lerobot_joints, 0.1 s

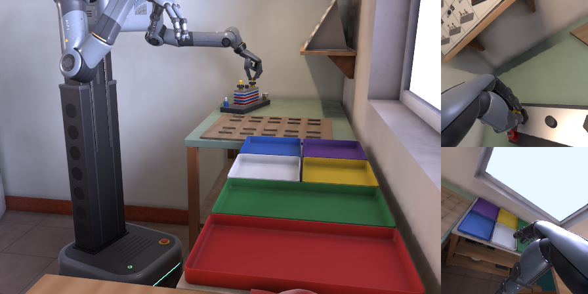R joints 11 18 -3 143 14 -115 20, 453 -247 1161, 0 0 -100, 100 0 0, 96, tips 17 -13 122, 29 106 123, 6 107 125, -18 107 121. L joints -34 39 24 111 31 -56 27, 341 611 942, 0 0 -100, -81 -58 0, 5, tips 16 -34 124, 24 -53 124, 6 -58 124, -14 -43 56. Torso joints 786. Base. Camera 1195 -1297 1198, -46 85 -28, 88 47 0
{"right_j1.pos": 11.4, "right_j2.pos": 18.0, "right_j3.pos": -2.9, "right_j4.pos": 143.4, "right_j5.pos": 14.5, "right_j6.pos": -115.1, "right_j7.pos": 19.9, "right_grip.pos": 100, "right_thumb_x.pos": 16.8, "right_thumb_y.pos": -12.6, "right_thumb_z.pos": 122.0, "right_index_x.pos": 29.1, "right_index_y.pos": 106.0, "right_index_z.pos": 123.5, "right_middle_x.pos": 5.6, "right_middle_y.pos": 106.9, "right_middle_z.pos": 124.6, "right_ring_x.pos": -18.0, "right_ring_y.pos": 106.8, "right_ring_z.pos": 121.1, "left_j1.pos": -33.8, "left_j2.pos": 38.9, "left_j3.pos": 24.1, "left_j4.pos": 111.0, "left_j5.pos": 31.4, "left_j6.pos": -55.5, "left_j7.pos": 27.0, "left_grip.pos": 6, "left_thumb_x.pos": 16.4, "left_thumb_y.pos": -33.8, "left_thumb_z.pos": 123.8, "left_index_x.pos": 24.0, "left_index_y.pos": -53.0, "left_index_z.pos": 124.1, "left_middle_x.pos": 5.6, "left_middle_y.pos": -58.3, "left_middle_z.pos": 124.4, "left_ring_x.pos": -13.6, "left_ring_y.pos": -43.5, "left_ring_z.pos": 56.0, "t1.pos": 786.1, "forward.pos": 0.0, "left.pos": 0.0, "turn_left.pos": 0.0}

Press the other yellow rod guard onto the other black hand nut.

{"right_j1.pos": 11.3, "right_j2.pos": 18.0, "right_j3.pos": -2.8, "right_j4.pos": 143.5, "right_j5.pos": 14.5, "right_j6.pos": -115.1, "right_j7.pos": 19.8, "right_grip.pos": 100, "right_thumb_x.pos": 16.8, "right_thumb_y.pos": -12.6, "right_thumb_z.pos": 122.0, "right_index_x.pos": 29.1, "right_index_y.pos": 105.9, "right_index_z.pos": 123.5, "right_middle_x.pos": 5.6, "right_middle_y.pos": 106.9, "right_middle_z.pos": 124.6, "right_ring_x.pos": -18.0, "right_ring_y.pos": 106.8, "right_ring_z.pos": 121.1, "left_j1.pos": -34.0, "left_j2.pos": 39.1, "left_j3.pos": 24.5, "left_j4.pos": 111.5, "left_j5.pos": 31.8, "left_j6.pos": -56.0, "left_j7.pos": 27.1, "left_grip.pos": 0, "left_thumb_x.pos": 17.4, "left_thumb_y.pos": -41.8, "left_thumb_z.pos": 121.7, "left_index_x.pos": 24.0, "left_index_y.pos": -49.7, "left_index_z.pos": 123.1, "left_middle_x.pos": 5.6, "left_middle_y.pos": -55.1, "left_middle_z.pos": 123.5, "left_ring_x.pos": -13.5, "left_ring_y.pos": -43.5, "left_ring_z.pos": 56.0, "t1.pos": 786.2, "forward.pos": 0.0, "left.pos": 0.0, "turn_left.pos": 0.0}
